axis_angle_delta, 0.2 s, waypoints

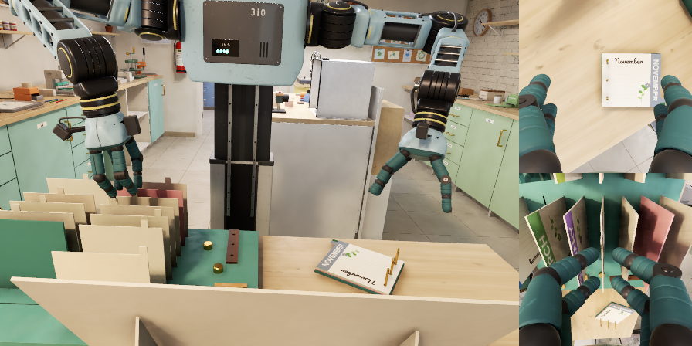R 461 -192 194, -4 17 -98, -100 0 5, 13, tips 19 -15 131, 19 15 131, -19 14 131, -19 -14 131. L 426 347 180, 36 -23 -91, -54 -84 0, 112, tips 18 66 131, 19 -66 131, -19 -66 131, -19 66 131. Base. Camera 1062 40 441, -94 2 -33, 0 100 4

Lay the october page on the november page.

right position: 0.0 0.2 -1.5; rotation: 0.00 -0.90 -0.43 0.1; gripper: 1.3; thumb: 0.0 0.0 0.0; index: 0.0 0.1 -0.1; middle: 0.0 0.1 -0.1; ring: 0.0 0.0 0.0
left position: 0.0 0.0 0.0; thumb: 0.0 0.0 0.0; index: 0.0 0.0 0.0; middle: 0.0 0.0 0.0; ring: 0.0 0.0 0.0
base: 0.0 0.0 0.0
